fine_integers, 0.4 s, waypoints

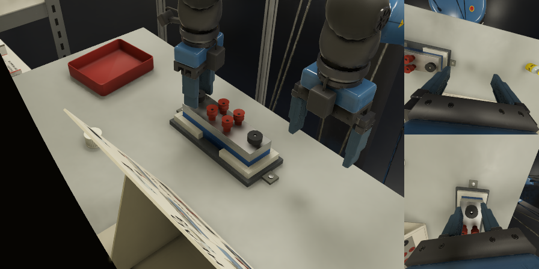R 441 -66 77, 0 -1 -100, -97 -24 0, 42. L 424 207 130, 0 0 -100, 0 100 0, 94. Base. Camera 920 455 608, -51 -54 -67, -73 68 1
44091,-6622,7727,24703,-19275,97,4206,42446,20677,13002,2,-31412,1,9400,0,0,0

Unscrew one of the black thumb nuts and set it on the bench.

44089,-6679,7686,19364,-24715,117,4206,42446,20673,13002,4,-31417,-3,9400,19,0,0
